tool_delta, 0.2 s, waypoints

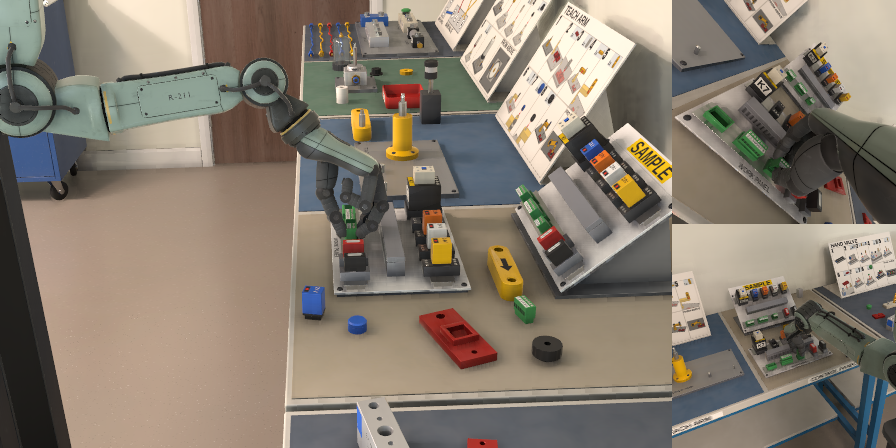R 10 551 1174, 3 97 -23, 100 -2 5, 10, tips 20 41 148, 31 71 150, 9 70 150, -13 52 68. Base. Camera 595, -1 42 91, 100 3 0

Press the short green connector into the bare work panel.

R503499512500500500490t503520493i498490497m498490496r500500500 B500500500
